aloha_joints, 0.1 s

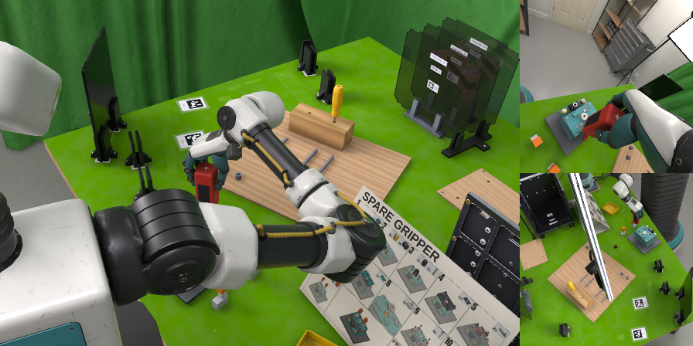R joints 6 60 111 82 -74 -32, 423 -364 282, 0 1 -100, 64 77 0, 36, tips 16 26 125, 21 77 126, 4 78 127, -13 66 122, -28 68 109. Torso joints 461. Base. Camera -435 -99 1088, 69 -31 -66, -38 -92 3
[0.098, 1.040, 1.936, 1.439, -1.293, -0.553, 0.38, 0.016, 0.026, 0.125, 0.021, 0.077, 0.126, 0.004, 0.078, 0.127, -0.013, 0.066, 0.122, -0.028, 0.068, 0.109, 0.461, 0.000, 0.000, 0.000]

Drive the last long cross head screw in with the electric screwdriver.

[0.056, 1.079, 1.961, 1.452, -1.230, -0.549, 0.22, 0.018, 0.060, 0.112, 0.020, 0.058, 0.122, 0.004, 0.063, 0.123, -0.013, 0.066, 0.122, -0.027, 0.069, 0.109, 0.461, 0.000, 0.000, 0.000]
